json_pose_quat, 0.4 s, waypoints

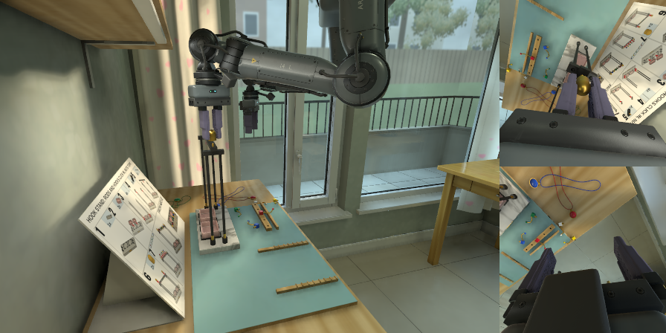R 343 -189 306, 0 0 -100, 0 -100 0, 94. L 345 244 358, 0 0 -100, 72 70 0, 22. Base. Camera 87 859 472, 24 -93 -30, -97 -24 -2
{"right": {"position": [0.343, -0.189, 0.306], "rotation": [0.000, 1.000, 0.000, 0.000], "gripper": 0.094}, "left": {"position": [0.345, 0.244, 0.358], "rotation": [0.001, 0.389, 0.921, 0.002], "gripper": 0.022}, "base": [0.000, 0.000, 0.000]}

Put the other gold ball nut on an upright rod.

{"left": {"position": [0.344, 0.244, 0.347], "gripper": 0.013}}
